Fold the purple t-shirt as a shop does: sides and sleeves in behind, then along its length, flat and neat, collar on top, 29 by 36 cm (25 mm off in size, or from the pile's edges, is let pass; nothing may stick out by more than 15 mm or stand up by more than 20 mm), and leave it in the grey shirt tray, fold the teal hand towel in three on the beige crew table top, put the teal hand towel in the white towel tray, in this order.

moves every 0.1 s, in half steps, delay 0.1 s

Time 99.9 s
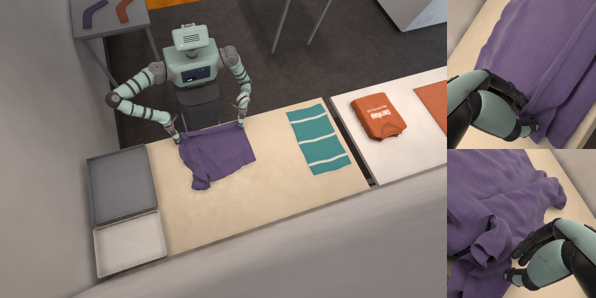C570 R434842392496600507553508416019t513524605i518555606m503555605e363753412 L543849425500600509496491600019t513477605i517445605m503445605e556840507

hold
hold
Rt500499500i500501500m500502500 Lt500502500i500498500m500497500
Rt500495500i500505500m500505500 Lt500505500i500496500m500495500
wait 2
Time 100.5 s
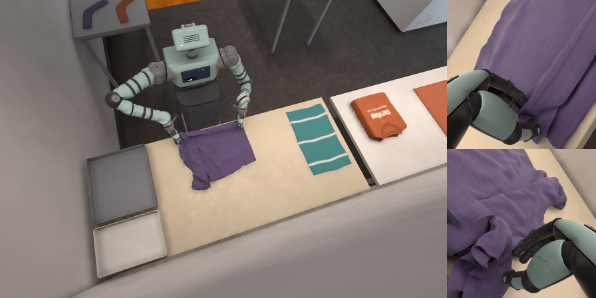C570 R434842392496600507553508416027t512519605i518560606m503559605e363753412 L543849425500600509496491600027t513481605i518441605m503441605e556840507

hold
Li500499500
hold
hold
Rt500499500i500501500m500501500 Lt500502500i500498500m500497500
Rt500495500i500505500m500505500 Lt500505500i500495500m500495500
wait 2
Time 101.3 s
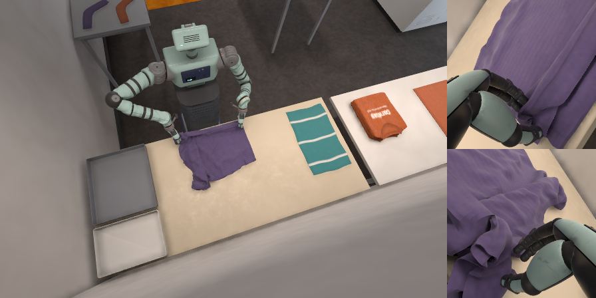C570 R434842392496600507553508416034t512516605i518563606m503563605e363753412 L543849425500600509496491600035t513484605i518437605m503437605e556840507

hold
hold
Rt501499500i500501500m500501500 Lt500502500i500498500m500498500
Rt501495500i500505500m500505500 Lt500505500i500495500m500495500
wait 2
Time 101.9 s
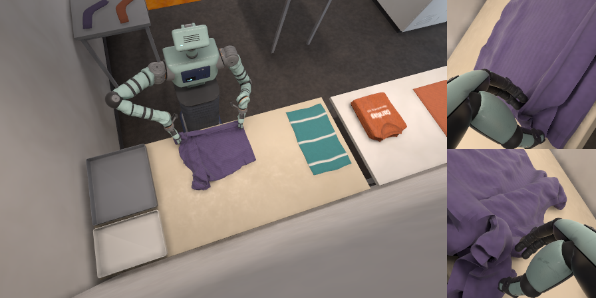C570 R434842392496600507553508416044t513511605i518568606m503568605e363753412 L543849425500600509496491600044t512489605i518432605m503432605e556840507

hold
hold
R500496503m500501500 L500496503m500499500
R500488500499500498500 L503488500497500500500
R499478496496500498500t500499500i500501500m500501500 L506478498494500500500t500501500i500499500m500499500
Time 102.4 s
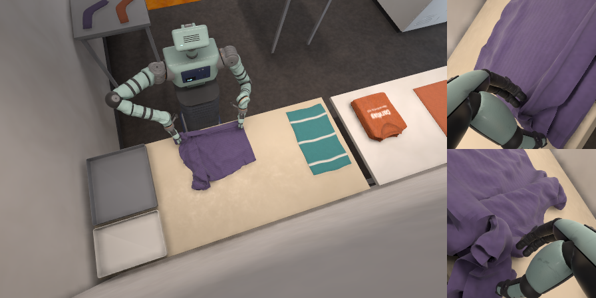C570 R434841392496600506553507415048t513509605i518570606m503570605e363753412 L543847425500600507496493600049t512491605i518430605m503430605e557840507

R495464491496500498500 L510462497494500500500
R494450487495500497500t500498500m500501500 L515448493494500500500t500501500i500499500m500499500
R494438481495500497500 L519436489494500500500
R493430480496500498500i500501500m500501500 L522426489496500501500t500502500i500499500m500499500e536474456
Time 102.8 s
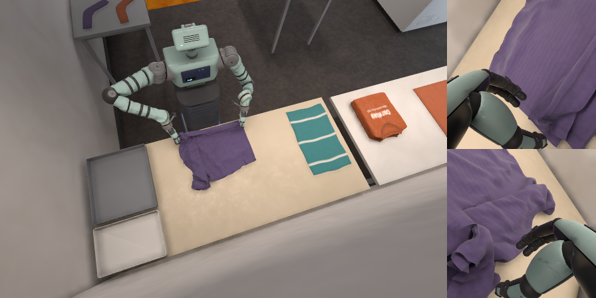C570 R433830388498600503553503415051t513507605i518571606m503571605e359748417 L547835423500600503496497600050t512492605i518429605m503429605e562836501

R490422477495500497500m500501500 L525418486496500501500m500499500e543464452
R492424478 L525420486494500500500e547456457
R497452487 L513450494
R499482496499500498500 L504484499
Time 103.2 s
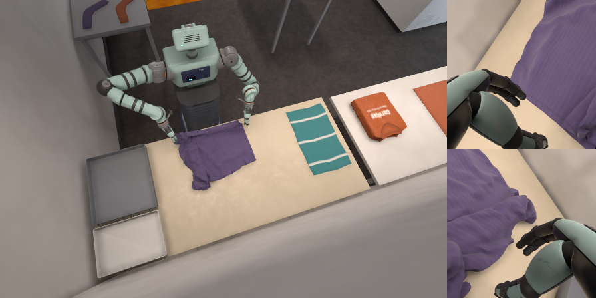C570 R432818384500600501553501415052t513507605i518572606m503572605e355743424 L551823420500600500496500600052t512493605i518429605m503428605e571829493

L500496500
hold
L500498503
hold
R500498503
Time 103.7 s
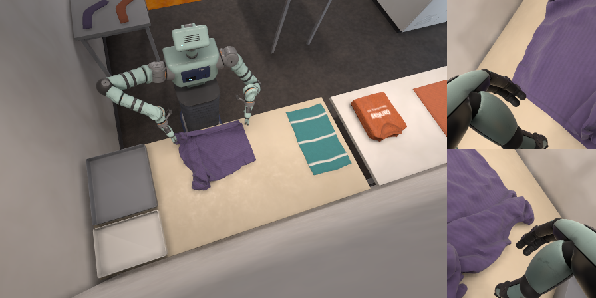C570 R432817383501600500553500415052t513507605i518572606m503572605e354743424 L551823420500600500496500600052t512493605i518429605m503428605e571828493

R498498504
hold
R500498503
hold
hold
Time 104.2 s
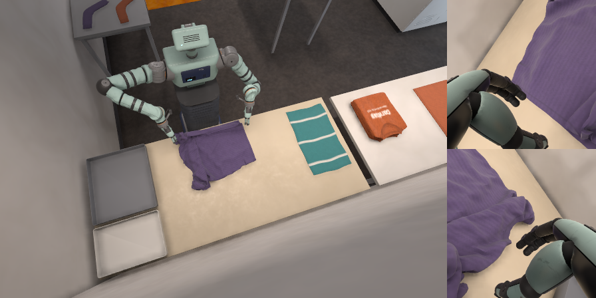C570 R432818384501600500553500415052t513507605i518572606m503572605e354743425 L551823420500600500496500600052t512493605i518429605m503428605e571828493

R516498473 L508498469500498500500
R532500441e548488451 L516500439500494500500e481500447
R538502431 L520502425498492501500e476500441
R538500431 L519500423497494500500e479496444
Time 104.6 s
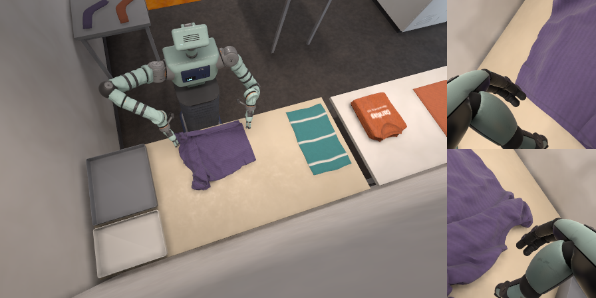C570 R438818371500600501553501415052t513507605i518572606m503572605e362741417 L555824407499600501492499600052t512494605i518429605m503428605e568828484

R538498433 L518498429499494498500e482490445
R538498436 L517498430499492498500
R538498436 L518498429497492500500
R537498432 L519498426497494500500
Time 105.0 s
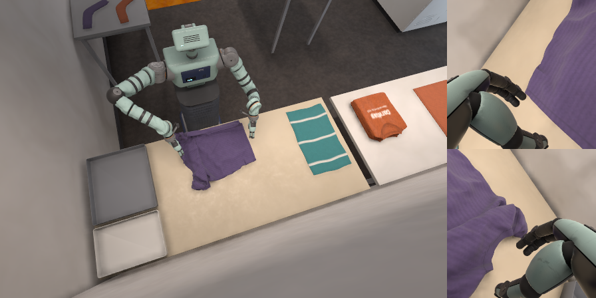C570 R446819358500600501553501415052t513507605i518572606m503572605e374741408 L558824393499600501488499599052t512494605i518429605m503428605e565825473

R537500432 L519500426497494500500
R538500433 L518500429497494500500
R538498433 L518498429496494498500
R538498433 L518498429497492497500
